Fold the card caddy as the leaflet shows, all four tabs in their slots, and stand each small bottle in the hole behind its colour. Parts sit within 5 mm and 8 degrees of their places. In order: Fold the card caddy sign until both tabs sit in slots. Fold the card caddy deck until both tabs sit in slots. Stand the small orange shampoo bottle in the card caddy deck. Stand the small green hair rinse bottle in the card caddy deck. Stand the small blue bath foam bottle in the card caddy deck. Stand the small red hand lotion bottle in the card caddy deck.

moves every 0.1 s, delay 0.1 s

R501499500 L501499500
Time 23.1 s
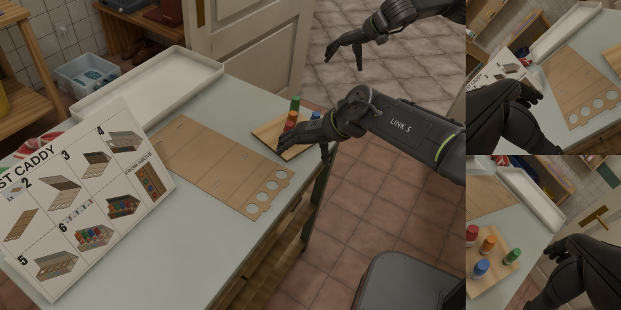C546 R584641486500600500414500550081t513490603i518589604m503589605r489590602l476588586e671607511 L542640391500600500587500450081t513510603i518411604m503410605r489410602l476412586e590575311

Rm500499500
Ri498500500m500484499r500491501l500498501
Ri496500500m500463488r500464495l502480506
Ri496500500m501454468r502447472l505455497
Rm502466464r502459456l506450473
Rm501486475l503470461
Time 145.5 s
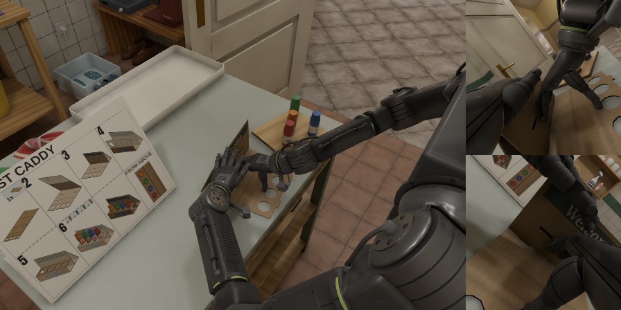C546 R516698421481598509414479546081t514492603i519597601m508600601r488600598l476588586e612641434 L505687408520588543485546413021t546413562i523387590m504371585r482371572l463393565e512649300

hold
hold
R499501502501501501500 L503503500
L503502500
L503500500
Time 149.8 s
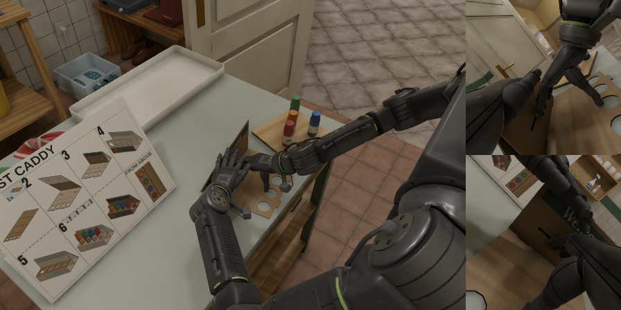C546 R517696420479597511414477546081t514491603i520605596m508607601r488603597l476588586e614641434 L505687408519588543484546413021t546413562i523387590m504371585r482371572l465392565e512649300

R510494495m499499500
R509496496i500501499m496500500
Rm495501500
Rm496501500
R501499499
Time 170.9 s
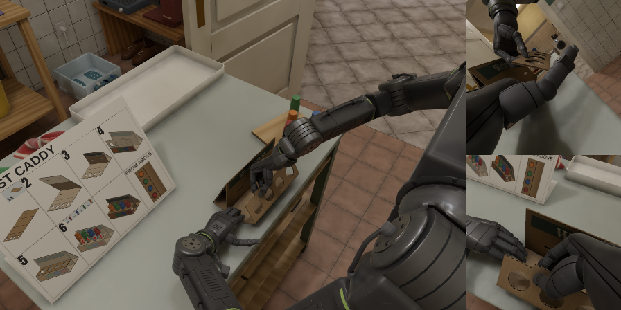C546 R521685399493587452424527559000t515536602i518544605m504544603r490540601l477544591e610635439 L503707383522590538453544423033t593454546i517409603m503407606r489406601l472423591e514650291

Li501497499m499505499
Li502499500m501505499
Rt501522488m500497498r500497498 Li501501501m502506500
Lm503507502
Li500504501m504508504
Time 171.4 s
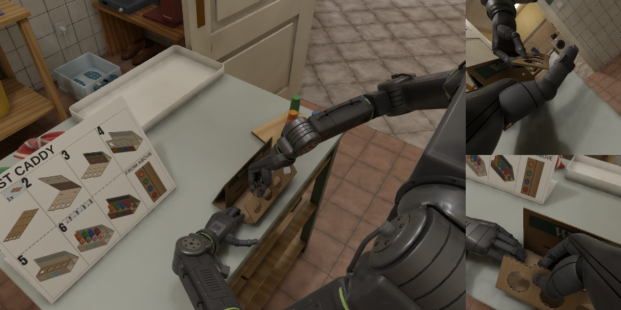C546 R520685400493587452424527559000t515536602i518544605m504544603r490540601l477544591e609635439 L503707383522590537453543423034t593454546i518407603m502407603r489406601l472423591e514650291

R500502498501500501500t500517492i498486493m500498499r500498499 Li500504502m505506504
R502499497502499502500t500506498i499495498m500499500r500499500 Lm504507504
R504495495503498504500t500499500i500501500m500501500r500501500l500501500 Li500501500m503507504
R507491492505498507500t500499500i500501500m500501500r500502500l500502500e509500502 Lm502507503
R510489490508499510500t500498500i500502500m500502500r500502500l500503500 Li499500500m500508502
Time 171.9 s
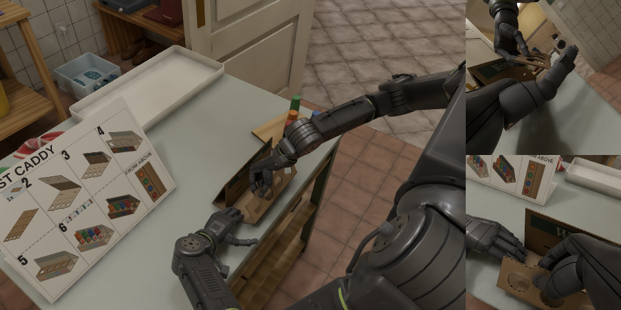C546 R521685399492588453423524559000t514534602i518545605m504545603r489541601l477545591e610635439 L502707383522590538454544423033t593454546i518409603m505406606r489406601l472423591e514650291

R513488488510500512500i500503500m500503500r500503500l500503500 Lm499508500
R515487486512500513500t501496500i500508500m500507501r500507500l500506500 Li499503501m498505500
R517487484513500515500t500488501i500513501m500513502r500513500l498513501 Lm498505499
R518488484513500516500t500479501i500517501m500517502r500517501l499517501 Li500504502m498506500
R520490482514500517500t500474499i500518500m500516501r500519501l498519501 Li501507503m498507500
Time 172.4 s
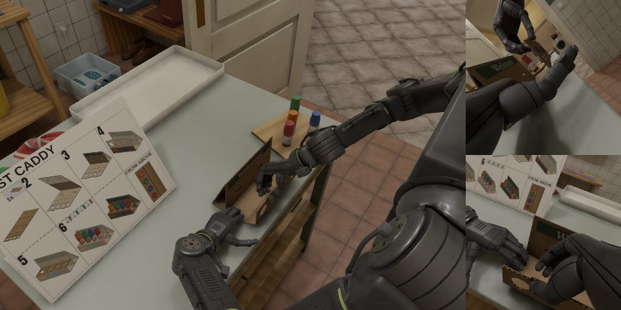C546 R526680394477591467420502560021t513522604i518556605m504556604r489552601l476557592e616637438 L503707383523590538453544423033t593454546i517409603m503407604r489406601l472423591e514650291

R521493481514500517500t500477499i500518500m500517501r500521501l500516499 Li502507503m499508502
R523497477514500517500t499484500i499518500m500520500r500517501l500516495e524514482 Lm501508503
R524501475514500517500t499488500i499515500m500520500r500519500l502512495 Li503504502m502507504
R525505475514500517500t499492500i500510499 Li503501501m503506504
R525508475515501517500i500506498r500509499l500506497 Li503499500
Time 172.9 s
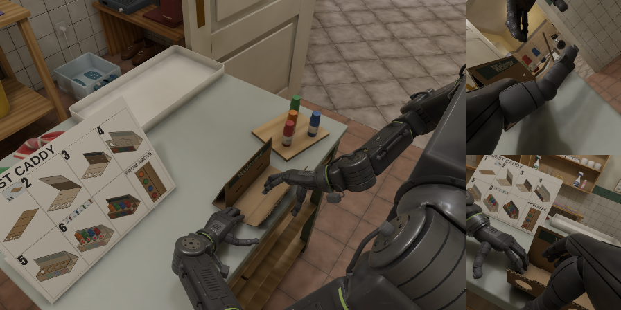C546 R534678387456589485423472558081t513492604i518585606m504586606r489584603l477582589e626642432 L503707383523590538453544423032t593454546i519410604m503408605r489406601l472423591e514650291

R525512476515501517500m500502500r500505499l499505497 Li501498499m502507502
R524515477515501516500 Li499498499m501508501
R522519480514501516500r500501500 Li497498499m500506500
R519522482514501515500 Li496499499m500505499
R515525485512501513500e511512475 Li496501500m500505500
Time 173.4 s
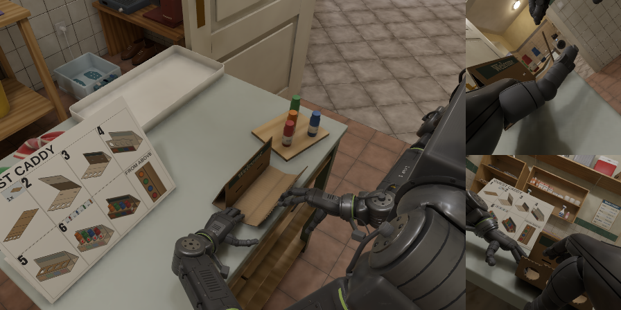C546 R542683379437578503434445550081t512489603i517585605m504590605r489590602l477585587e635648422 L503707383522590538454544423035t593454546i518407603m503406605r489406601l472423591e514650291

R511526489510500511500 Li499503501m500507500
R507524493506500508500 Li501507503m500509502
R503519497504500505500 Li504507503m500510503
R501512499 Li505507503m501509504
R500506500501500501500 Li505508503m501508504
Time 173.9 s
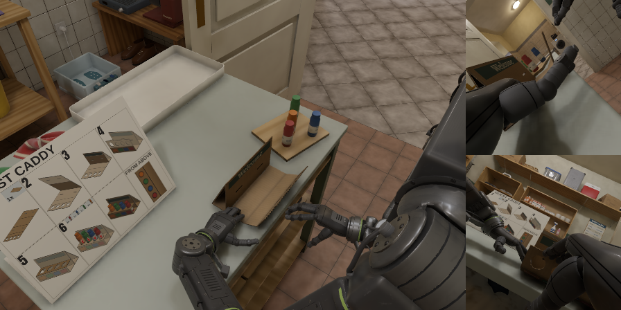C546 R545692376428568512442431544081t512489603i517585605m504590605r489590602l477585587e637652414 L503707383522590537453544423033t593454546i518409603m503407604r489406601l472423591e514650291

Lm501508504
Li501505502m500508503
R501500500 Li499502500m499508502
Li496499499m498508500
R500500501 L501505499499501501500i495497499m498505500
R497500502 L501505500500501500500i494495498m499504499
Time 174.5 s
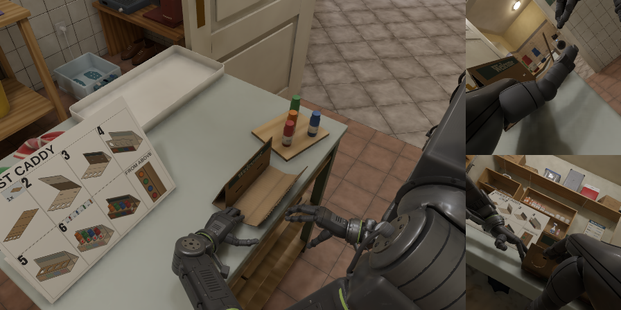C546 R545693376427568512443431543081t512489603i517585605m504590605r489590602l477585587e637653413 L503707383523590538453544423032t593454546i518410604m503407605r489406601l472423591e514650291

R494501504 L500506500502500499500i496494497m500505499
R492501505501501499500 L501505501503500498500i499495498m501506500
R492501506 L501505500504500497500i503500500m502507502
R492501506 L501505500505500497500i504503502m502509504
R492501507501501499500 L501506499505500497500i503503502m503507504
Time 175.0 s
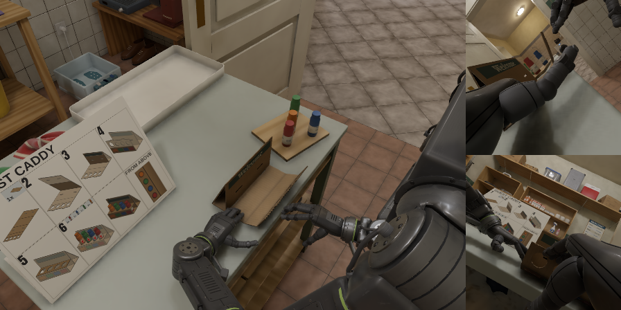C546 R542693378428568513442431543081t512489603i517585605m504590605r489590602l477585587e636653413 L503708384525587542454549426035t593454546i516406602m503406603r489406601l472423591e515651293

R491501508 L501506500504500497500i503503501m502507504
R490500508501502499500 L502505500503500498500i503504502m501508504
R490498507501502499500 Lm500509503
R490495507501502498500 Li502501500m499510502
R490493507501502497500 Li500501500m498510501
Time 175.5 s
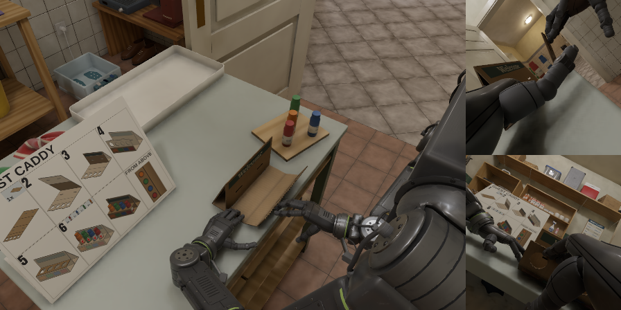C546 R539693381429569515442431544081t512489603i517585605m504590605r489590602l477585587e634653414 L503708384528583548457556429034t593454546i519408603m504406606r489406601l472423591e517652295

R489491508500502497500 Li498501500m497508500
R489491508500502496500 Li497501501m498506500
R488492509499502496500 Li497506502m498507500
R487493509499502495500r500502499 Lm500508501
R487494509499501495500 Lm502509501
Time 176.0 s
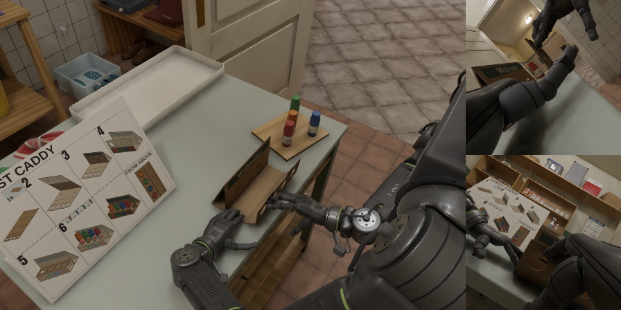C546 R534690384433572517440434545081t512489603i517585605m504589605r489589603l477585587e632653414 L503709384528583548456556429033t593454546i517408603m501407604r489406601l472423591e517652295

R486495509498501495500 Li501507503m503509502
R486495509498501494500r500502499 Li502507503m504508503
R487496509498502494500r500502499 Li503507503m505508504
R487497509498501493500m500501500r500502500
R487499509497501493500 Li502505502m503508503
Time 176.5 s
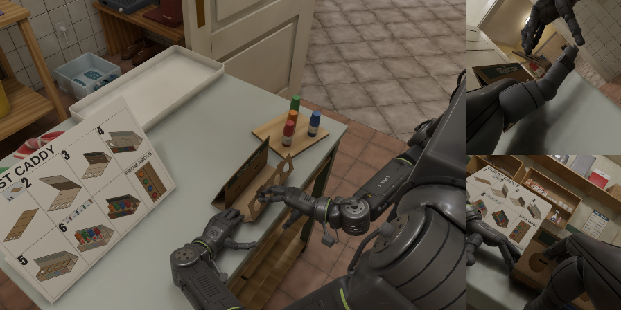C546 R529689388439578516436440548081t512489603i517585605m504588605r489591601l477585587e629653416 L503708384528583548457556429033t593454546i519409604m505407606r489406601l472423591e517652295

R487500510497501493500m499502499 Li501503501m501508502
R487501510496501494500m499503499e487498507 Li499502501m500508501
R489502509497501494500r500499500 Li498501500m499507500
R490503508497501494500 Li497501500m498506500
R491503507497501493500m499503500r500499500 Li497501500m498506500
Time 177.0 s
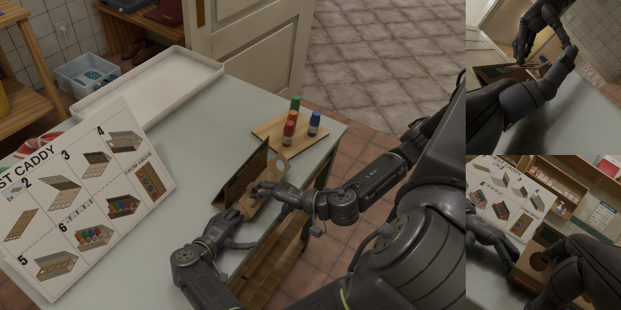C546 R524689391447583514432448551081t512489603i517586605m504589605r490591602l477585587e625653417 L503709384528583548457556429034t593454546i518408603m503407605r489406601l472423591e517652295

R492503506496500493500 Li498502501m499507500
R492504505496500494500 Li500506502m500508501
R493504505497500494500m498501501 Li502507503m502509502
R495504505497501494500 Li503507503m504510504
R496504504498501494500 Li504507503m504508504
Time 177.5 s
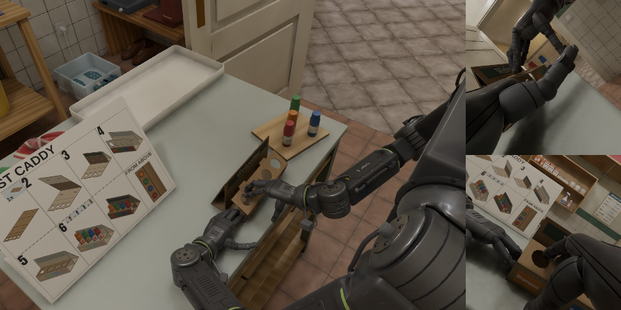C546 R521690393454588510428456553081t512489603i517586605m504593605r490590602l477586587e621652419 L503709384528583548457556429033t593454546i517408603m503407604r489406601l472423591e517652295

R497503504497501495500m499498501 Li504508503m504508504
R498503503498501495500m499496501 Li503506502
R499503502 Li501505502m501509502
Rm498495501 Li498503501m499509501
Rm498494501 Li497502500m498506500
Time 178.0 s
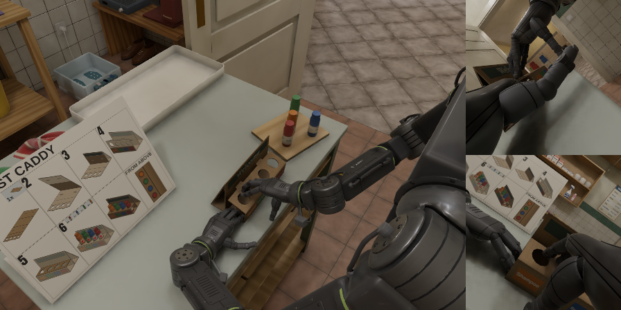C546 R520691395459591509426461555081t512489603i517586605m504593605r490590602l477586587e619652419 L503708384528583548457556429032t593454546i520410604m505408606r489406601l472423591e517652295

R500502501 Li496501500m497504499
Rm497493501 Li496498499m498504499
R500502500499500499500m497493501 Li498495498
R501502500m497493502 Li500495498m501506501
Rm498493502 Li503498499m503508503
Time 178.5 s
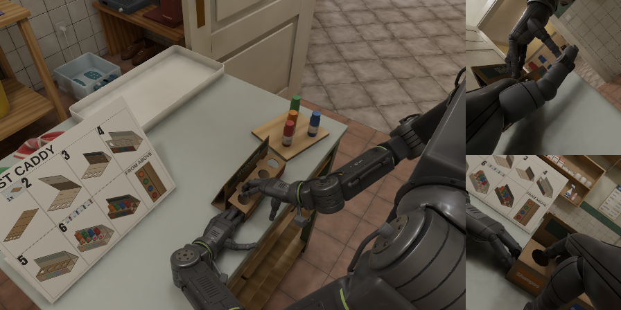C546 R520691395459591509426462555081t512489603i517586605m503592605r490590602l477586587e618652419 L503709384528583548457556429035t593454546i515405602m502406603r489406601l472423591e517652295

Rm498492502 Li504502501m504510504
Li502504502m504509504
R501503500 Lm503509504
R501505500m499492501 Lm502511504
R501506500 Li499504501m501512503
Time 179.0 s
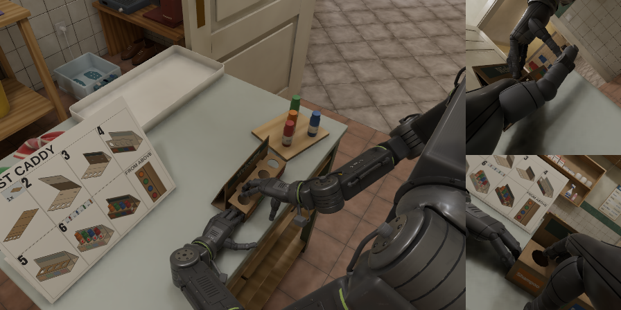C546 R520691395460591509426462555081t512489603i517586605m503591605r490590602l477586587e618652419 L503709384528583548457556429035t593454546i519407603m505406605r489406601l472423591e517652295

R501507501 Li498505502m500513502
R501506500 Li498505502m499510501
R501506500 Li498506502m499508500
R500506500 Lm499507500
Li500504502m500507500
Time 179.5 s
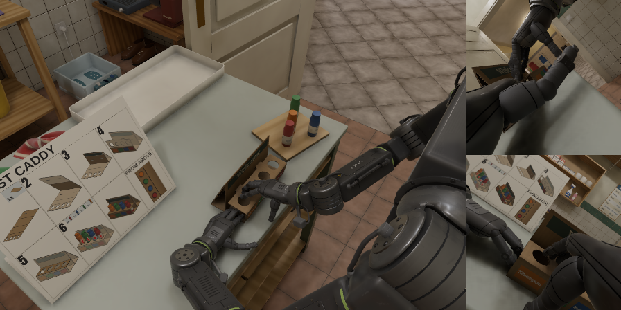C546 R519693395459591509426462555081t512489603i517586605m503590605r490590602l477587586e618652419 L503708384528583548457556429033t593454546i517409603m503407605r489406601l472423591e517652295

R500505500m499493501 Li502505502
Li503506502m502508501
R501504500 Li504504502m502508502
R501504500 Li503503501m502508503
Li502504501m501508504
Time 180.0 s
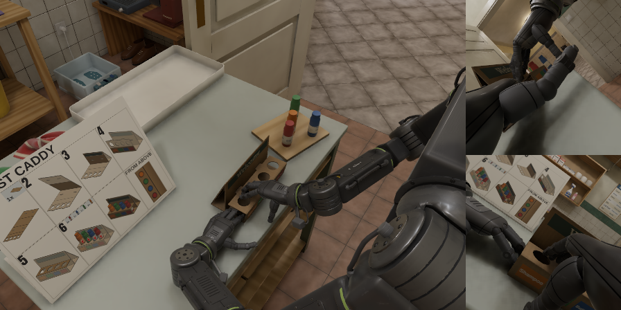C546 R519694395459591509426462555081t512489603i517586605m503588605r490590602l477587586e618653418 L503709384528583548457556429033t593454546i519409603m504407604r489406601l472423591e517652295

Rm500495501 Li501505502m501508504
Li500507503m500509504
Rm500496501 Li498507502m499509502
Li497507502m499509501
Li497506502m498506500
Li498507502m499504499
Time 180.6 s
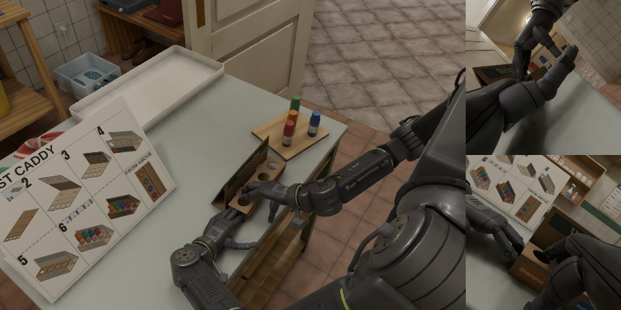C546 R519694395460591509426462555081t512489603i517586605m503589605r490590602l477587586e618653418 L503708384529583548457556429032t593454546i517410604m503408606r489406601l472423591e517652295

R500501500m499496501 Li499507502m500503499
R499500500 Li501506502m501504499
Rm499497501 Li502507503m502505500
R499499500 Li503507503m503505502
Li503508503m503505503
Rm500499501 Li503506502m502506504
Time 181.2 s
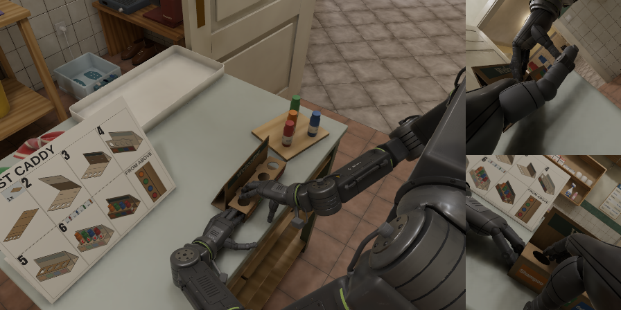C546 R519694395460591509426462555081t512489603i517586605m503587606r490590602l477587586e618653418 L503709384529583548457556429033t593454546i518409603m504407604r489406601l472423591e517652295

R500500500 Li502505502m501506504
Rm501500500 Li500504501m499507503
R500500501m501500500 Li499502501m498507502
Rm501501500 Li498501500m497507500
Li498498499m497504499
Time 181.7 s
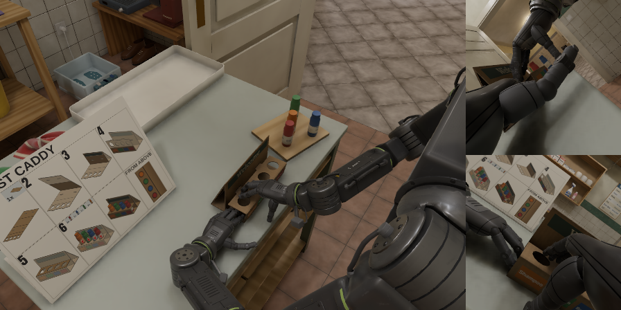C546 R519694395460591509426462555081t512489603i517587605m503588606r490590602l477587586e618653418 L503708384529583548457556429033t593454546i519410604m504407606r489406601l472423591e517652295

Li498496498m498503499
Li500493497m499504499
R500500500m499500500 Li502493497m501505500
Li503495498m502507501
Li502503501m503509503
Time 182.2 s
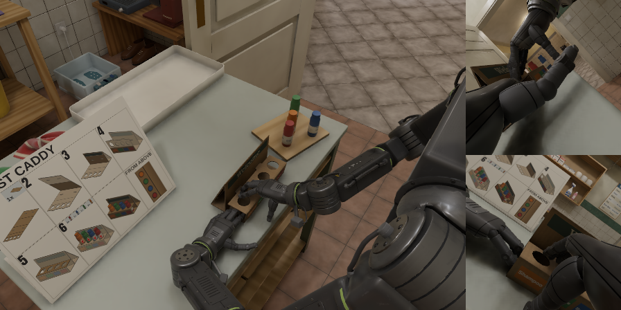C546 R518694396460591509426462555081t512489603i517587605m504589606r490590602l477587586e618653419 L503709384528583548456555429036t593454546i517403601m502406603r489406601l472423591e517652295

Li500506503m503508504
Lm502506504
Lm501507504
R500500500 Li499504502m500508504
Rm500499500 Li498506502m499510503
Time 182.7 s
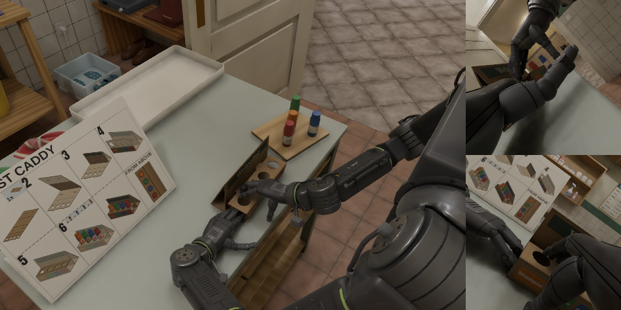C546 R518693396460591509426462555081t512489603i517587605m503590605r490590602l477587586e618652419 L503709384528583548457556429035t593454546i519406602m504405605r489406601l472423591e517652295

Li498506502m499512502
Li499506502m499510501
R499501501 Li500506502m499507500
Li501507502m499506500
Lm500506500
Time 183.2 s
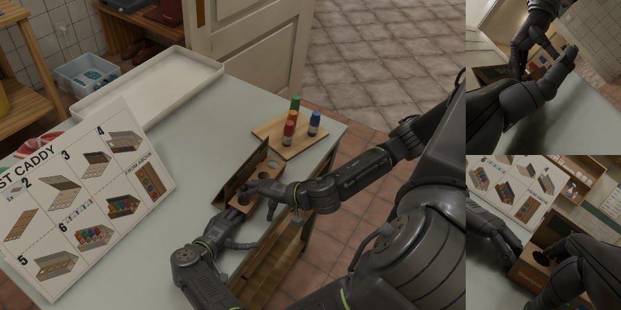C546 R518693396460591509426462555081t512489603i517587605m504590605r490590602l477587586e617652419 L503708384529583548457556429033t593454546i517409603m503407605r489406601l472423591e517652295

R500500500 Li502507503m501506500
hold
Li502507503m501506502
Rm499499501 Li501507503m501506503
Li500507502
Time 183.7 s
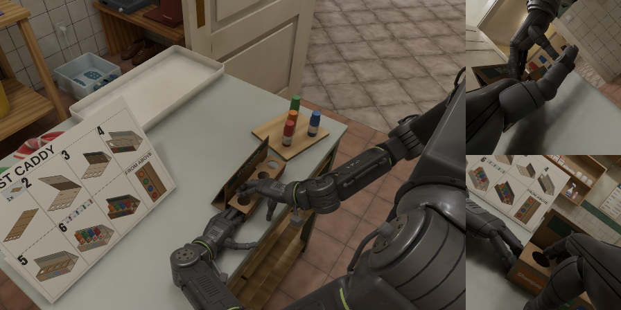C546 R518693396460591509426462555081t512489603i517587605m503590605r490590602l477587586e617652419 L503708384529583548457556429033t593454546i519409604m504407604r489406601l472423591e517652295

Rm500498501 Li500505502m500506503
Li499504501m499507503
Li499505502
Rm500498500 Li499504501m498508501
Li499501500m499507500
Li499500500m499505499
Li500499500m500505499
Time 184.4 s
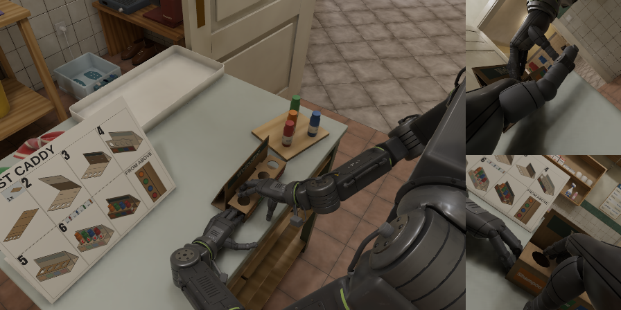C546 R518693396460591509426462555081t512489603i518587605m503590605r490590602l477587586e617652419 L503708384529583548457556429033t593454546i517410604m503407605r489406601l472423591e517652295

Li502497499m501505500
Rt501505501 Lm501506501
Rt502507502 Li503500500m501507503
Rt503519503 Li502502501m501508504
Rt502520503 Li501504502m501507504
Rt502522501 Li499506502m501508504
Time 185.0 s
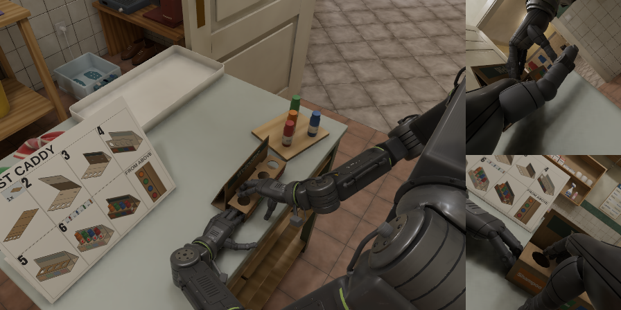C546 R518693396460591509426462555078t514498605i518587605m503590605r490590602l477587586e617652419 L503709384528583548457555429035t593454546i520406602m504406604r489406601l472423591e517652295

R501501500t502521499 Li497508503m500510504
Rt503521497 Li496508502m499511502
Rt503520495 Li496507502
Rt503519494 Lm499507500
Rt502514495 Li498506502m500505500
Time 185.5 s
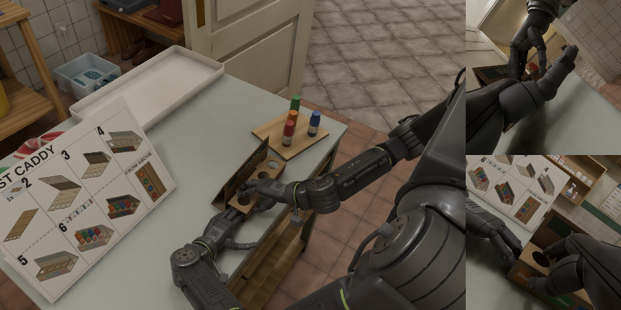C546 R518693396460591509426462555044t518532604i518587605m504590605r490590602l477587586e617652419 L503708384529583548457556429032t593454546i517410604m503408606r489406601l472423591e517652295

Rt501517493 Li500507502m501505499
Rt500517492 Li501507502m502505499
R500500500t499516493 Li503507503m503505500
Rt498514493 Li504507503m503505502
Rt498510494 Li504507503m503505503
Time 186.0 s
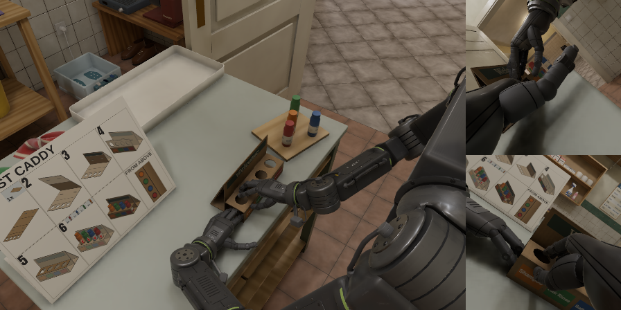C546 R518694396460591508426462555033t518544601i518588605m503592605r490591602l477587586e617652419 L503709384528583548457556429033t593454546i517409603m503408603r489406601l472423591e517652295

Rt498505497 Li504508503m502506504
R499499501 Li503507502m500507504
R498499502 Li501505502m499507504
Li500503501m497507502
R498500502 Li498502501m497507500
R498500502t499501499 Li497500500m497504499
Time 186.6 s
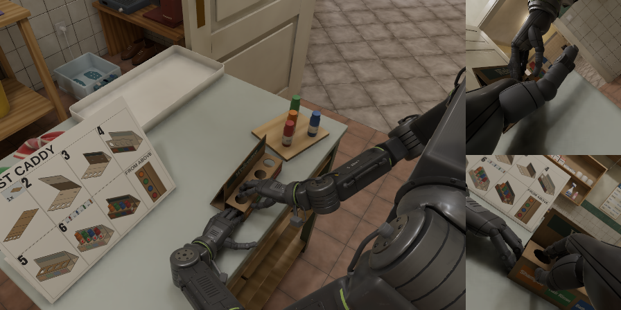C546 R518693396460591508426462555033t516544601i518588605m503591605r489591602l477587586e617652419 L503708384528583548457556429033t593454546i519410604m503407607r489406601l472423591e517652295

Rt499498500 Li498498499m499502499
Rt499497500 Lm501503499
Rt499498500 Li501499500m504505500
Rt499500499 Li503499500m505507501
Rt500504498 Li504500500m505509502
